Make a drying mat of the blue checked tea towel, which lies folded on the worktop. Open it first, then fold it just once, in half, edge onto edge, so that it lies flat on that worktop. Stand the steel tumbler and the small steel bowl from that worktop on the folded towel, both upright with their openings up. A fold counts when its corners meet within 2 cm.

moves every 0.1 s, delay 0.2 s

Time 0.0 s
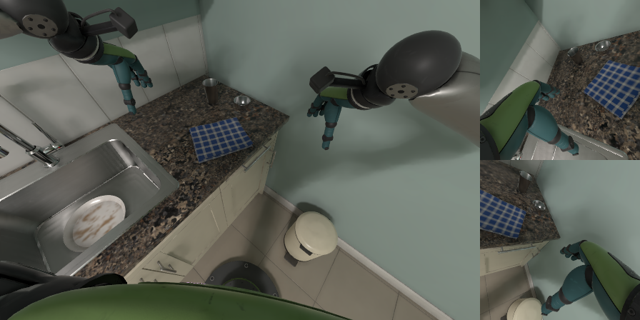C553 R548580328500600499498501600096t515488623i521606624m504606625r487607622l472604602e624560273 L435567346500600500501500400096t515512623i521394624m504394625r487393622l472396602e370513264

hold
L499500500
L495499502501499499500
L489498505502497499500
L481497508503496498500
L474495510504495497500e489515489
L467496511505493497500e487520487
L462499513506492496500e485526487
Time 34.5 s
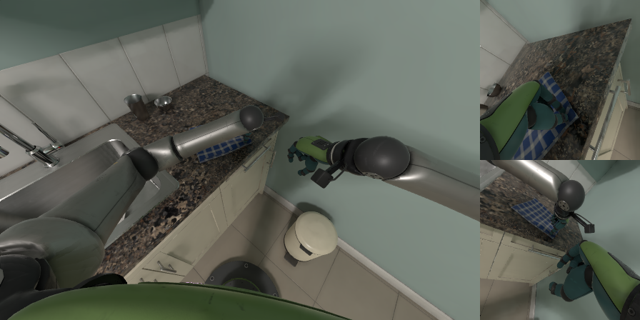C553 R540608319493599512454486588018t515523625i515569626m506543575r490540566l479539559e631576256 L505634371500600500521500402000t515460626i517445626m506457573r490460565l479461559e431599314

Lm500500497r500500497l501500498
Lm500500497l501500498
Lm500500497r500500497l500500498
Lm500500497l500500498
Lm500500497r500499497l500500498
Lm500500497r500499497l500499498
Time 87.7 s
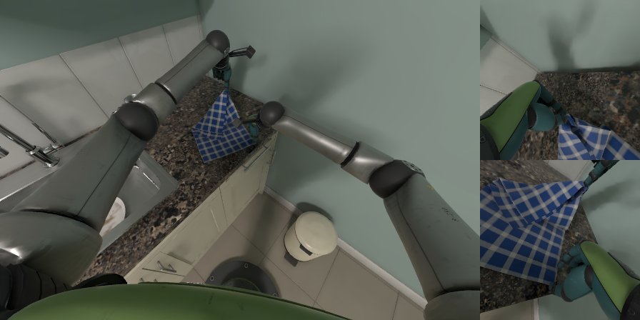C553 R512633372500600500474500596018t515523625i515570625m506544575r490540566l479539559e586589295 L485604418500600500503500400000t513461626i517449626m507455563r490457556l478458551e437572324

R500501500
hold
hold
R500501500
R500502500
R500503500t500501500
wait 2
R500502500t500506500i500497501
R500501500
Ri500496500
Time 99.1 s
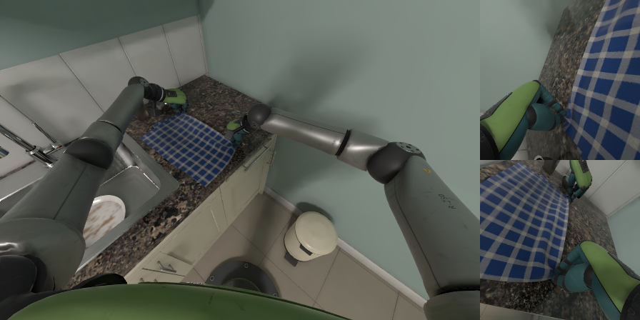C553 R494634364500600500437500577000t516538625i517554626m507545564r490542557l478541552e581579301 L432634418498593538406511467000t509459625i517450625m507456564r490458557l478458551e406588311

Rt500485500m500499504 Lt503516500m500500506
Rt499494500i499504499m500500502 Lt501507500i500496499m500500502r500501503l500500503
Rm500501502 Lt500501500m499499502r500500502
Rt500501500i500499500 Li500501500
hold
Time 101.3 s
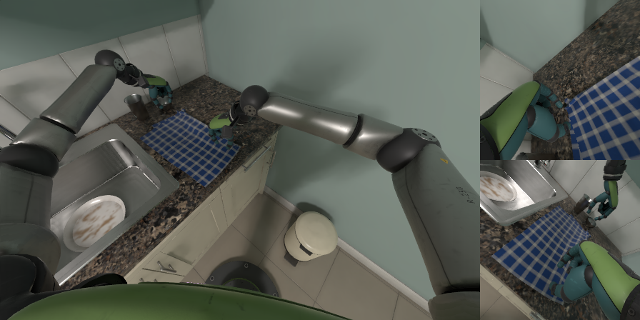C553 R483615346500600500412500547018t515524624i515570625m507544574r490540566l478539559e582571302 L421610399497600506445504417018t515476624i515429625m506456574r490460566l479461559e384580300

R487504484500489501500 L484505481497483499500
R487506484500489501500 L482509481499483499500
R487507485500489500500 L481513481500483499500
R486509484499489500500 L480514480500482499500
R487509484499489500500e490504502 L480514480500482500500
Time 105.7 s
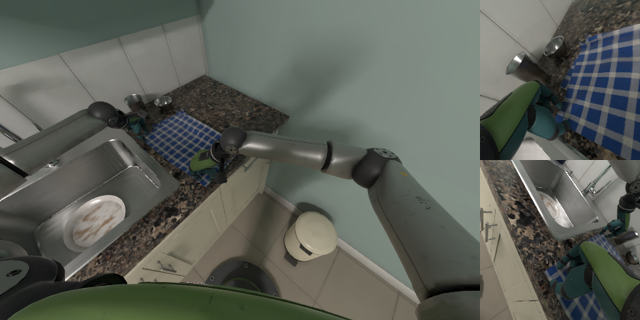C553 R468635324498600501401498512012t515528624i515566626m507544574r490540566l478539560e574585301 L397635378500600501514501401013t515473624i515434625m506456574r490460566l479461559e366578275

Rt500504500i501492499 Lt500495500i501505500
Rt500504500i501492499 Lt500495500i501505500
Rt500504500i501492499 Lt500494500i501505500
Rt499504500i500497499 Lt500493500i500505500
Rt499504500 Lt500492499i500505500
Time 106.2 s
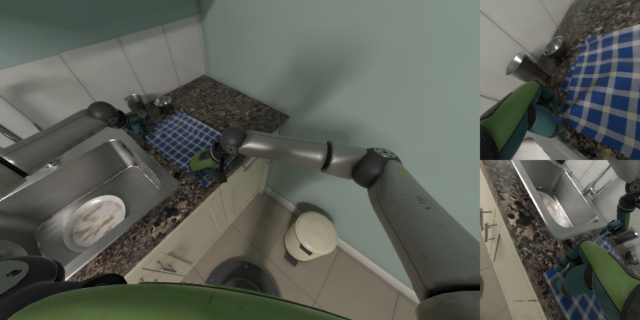C553 R468635324498600501401498513004t516533624i515561626m507544574r490540566l478539560e574585301 L397635378500600501514501401006t515470625i516440626m506456575r490460566l479461559e366578275

Rt499504500 L499503500t499497499i500506500
Rt500505500 Li501506499
Rt500505500 Li501506499
Rt500505500i500498500 Li501505499
Rt500505500
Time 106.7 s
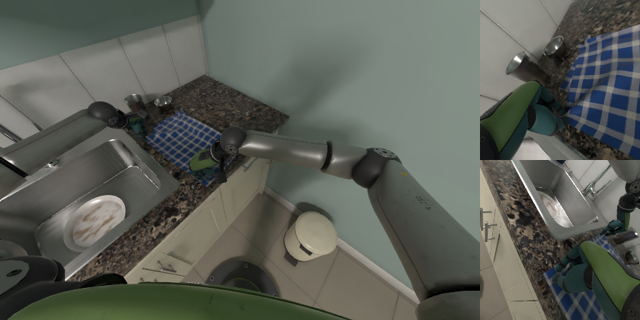C553 R468635324498600501401498513000t515540625i515560626m507544574r490540566l478539560e574585301 L397635378500600500514500401000t516466625i517449625m506456575r490460566l479461559e366578275

Rt500504500 Lt499494498m500500499r500500499
Ri500496499 Lt500488497i501507497m501500497r500500497l500500498
Rt501504498i502491498m500500499r500500499l501500499 Lt500483496i502511496
Rt501509497i502485496m500500497r500500497l501500497 Lm500500497r500500497l501500497
Rt501511496i503483495 Lt500483495i502511495m500500497r500500497
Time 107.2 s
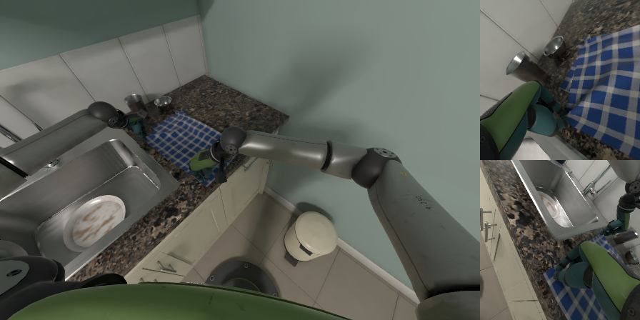C553 R468635324498600501401498513000t515546625i515560626m507544574r490540566l478539560e574585301 L397635378500600501514500401000t516466625i517452625m506456574r490460565l479461559e366578275

Rm500500497r500500497l501500497 Lt500483495i501513495m500500497r500500497l501499498
Rm500500497r500500497l501501497 Lm500500497r500500497l500500498
Rm500500497r500500497 Lm500500497r500500497l500500498
Rm500500497r500500497l500500498 Lm500500497l500500498
Rm500500497r500501497l500500498 Lm500500497r500499497l500499498
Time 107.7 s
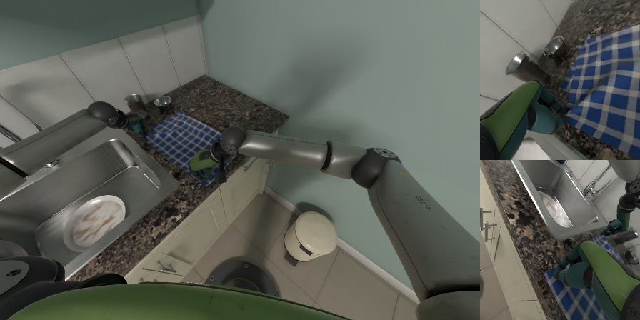C553 R468635324498600501401498513000t515547624i516557626m507544570r490540562l479539556e574585301 L397635378500600501514500401000t516464625i517450625m506456568r490460560l479460555e366578275

R502499501t502515494i503481492m500500497l500500498 L500499502t501480493i503518492m500500497l500499498
R505491505t502517493i504479491m500500497r500501497l500501498e503491502 L503492506t502478492i504520491l500499498
R507484508m500500497r500501498e505487503 L506484509t502477492m500499498r499499499
R507481509r500501498l500501499 L507481509l500499499
R505485507m500501498r500501499l500501499 L505485507r499499499
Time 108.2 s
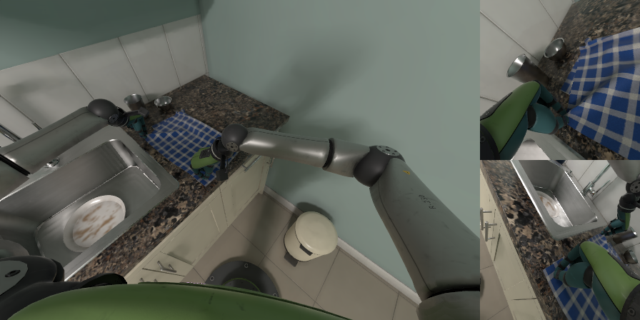C553 R469632325499600501401499513000t515547624i516556626m507544565r490541558l479540552e574583301 L398633380500600500514500401000t516464625i517450625m506456564r491459557l479459552e366578276

R503491505r500501499l500501499 L503492504r500499499
R501498501t501508495i502487495m500501497r500501498l500501498
Rt500500499i501495499
Rt500500498i501496499m500499501r500501501l501500501
Rm500499504r500500503l501499503
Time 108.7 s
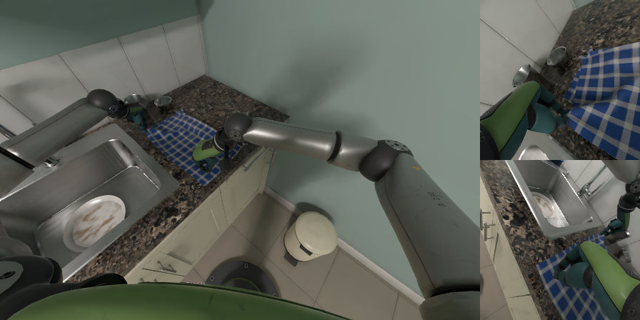C553 R471627328499600500401499512000t515547624i516556626m507545563r490542556l478541551e576579302 L400628382500600500514501401000t515464625i517450625m506455563r490458556l478458551e368578279

Rm500499505r500499504
Rt501502499l500499503 L500499500
Rm500500502
Rm500500502r500500501
Rt500503499
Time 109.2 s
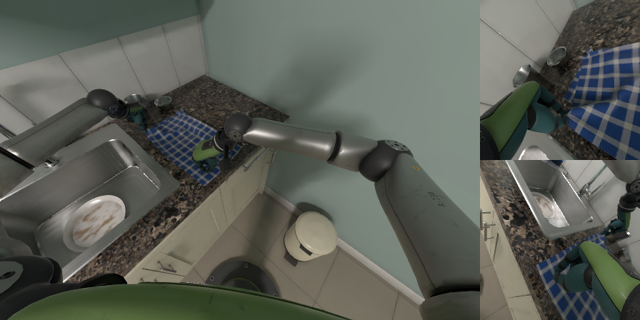C553 R471627328499600500401499512000t515543623i517555626m507544566r490542559l479541553e576580302 L400628382500600501514501401000t515464625i517450625m506455563r490458556l478458551e368578279

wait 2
R498501499500504500500t500498500i500502500m500499501r500499502l501500501
R496503498500508500500t500486501i499511501m500499504l500500502
R495505498500510500500t500479500i499518500m499500506r499501504l500500503
R495505498500510500500t500480500m500500502r499501503
R494504498500510500500t500488500i499510500m500500502r500500502
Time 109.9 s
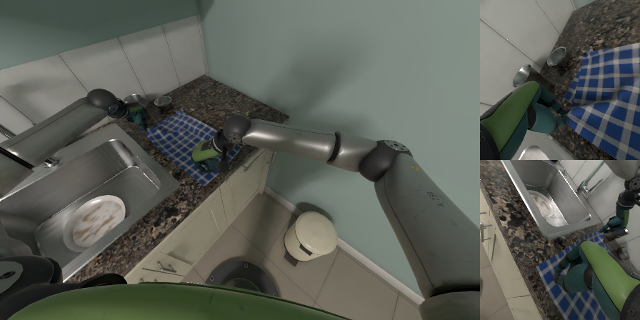C553 R470628327499600500402499518000t515540624i516557626m507543569r491541561l479540555e576580302 L400627382500600501514501401000t515464625i517450625m506455563r490458556l478458551e368578279

R494504498500510500500m500500501r500500501l500500501
R495505498500510500500t500499500i499501500r500499501
R495505497500510500500
R495505497500511500500t500501500r500499501l501499501
R495504498500510500500r500499501
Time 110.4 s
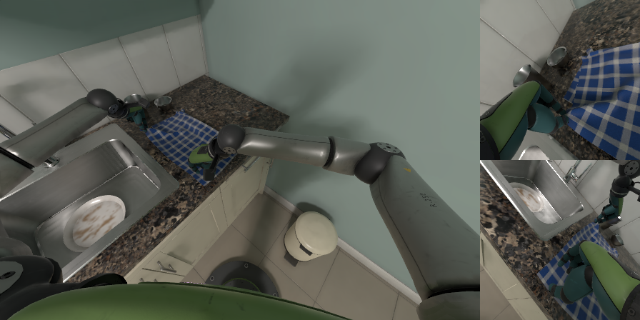C553 R467631326499600500407499536023t515520624i515574626m506543574r490541564l478540558e574582302 L400627382500600501514501401000t515464625i517450625m506455563r490458556l478458551e368578279

R497502499500506500500
hold
hold
R500503500
R500506500
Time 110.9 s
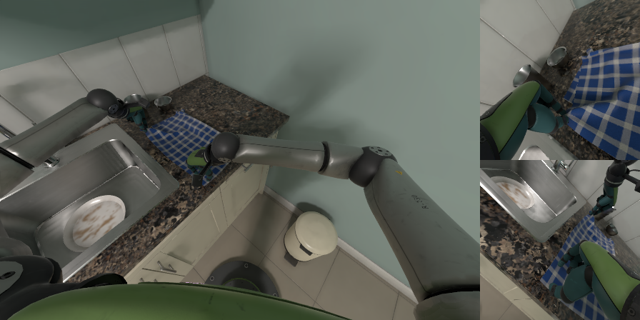C553 R465632325499600500413499549022t515521624i515573626m506544574r490540566l479539559e571584302 L400627382500600501514501401000t515464625i517450625m506455563r490458556l478458551e368578279

R500508500
R500507500
R500504500
Ri500499500
hold
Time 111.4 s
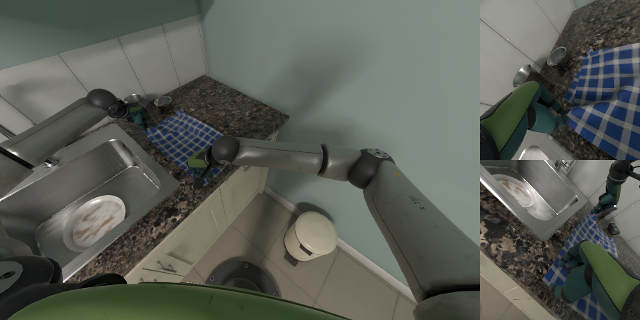C553 R465635325499600500413499549022t515521624i515573626m506544574r490540566l479539559e571586301 L400627382500600501514501401000t515464625i517450625m506455563r490458556l478458551e368578279

Ri500498499
Rt500502500i500495499
Rt500504500i500494499
Ri500496500
Rt500504500i500496500
Rt500503500i500496500
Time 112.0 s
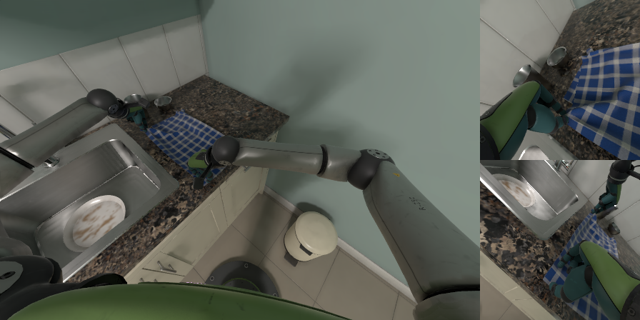C553 R465635325499600500413499549018t515524624i515570625m506544574r490540566l479539559e571586301 L400627382500600501514501401000t515464625i517450625m506455563r490458556l478458551e368578279

Rt500503500i500495500
Rt500503500
Rt500504500i501494500
Ri501494500
Rt500503500i501493499
